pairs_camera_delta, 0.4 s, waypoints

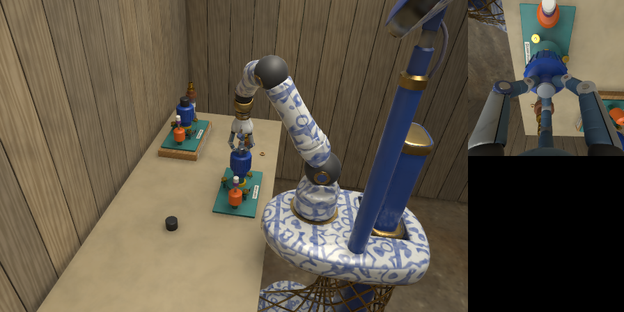R 30 -30 1448, -3 82 58, -79 -37 49, 25, tips 0 -20 146, 17 10 146, -18 12 146. Base. Camera 1042, 3 -82 -57

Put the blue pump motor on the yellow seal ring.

position x=-2 y=+11 z=+9 rotation rx=-0.1 ry=+0.3 rz=+0.6 grip=-19 thumb thumb_x=+0 thumb_y=+28 thumb_z=-16 index index_x=-32 index_y=-17 index_z=-24 middle middle_x=+32 middle_y=-20 middle_z=-24 | base forward=+0 left=+0 turn_left=+0.0
